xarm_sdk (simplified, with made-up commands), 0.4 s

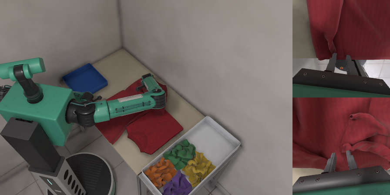R 611 -493 54, 13 -10 -99, 68 74 1, 30. L 332 -107 42, 0 0 -100, -74 -67 0, 27. Base. Camera -559 -712 1543, 60 13 -79, 21 -98 0
right.set_servo_cartesian([610.7, -492.9, 54.3, 179.3, 9.5, 137.3])
right.set_gripper_position(230)
left.set_servo_cartesian([332.2, -106.9, 41.6, 179.8, -0.1, -48.0])
left.set_gripper_position(207)
base.move(0.0, 0.0, 0.0)

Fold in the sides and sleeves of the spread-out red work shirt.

right.set_servo_cartesian([611.9, -488.8, 54.6, 178.4, 8.1, 122.6])
left.set_servo_cartesian([332.0, -106.8, 40.8, 179.9, -0.1, -48.0])
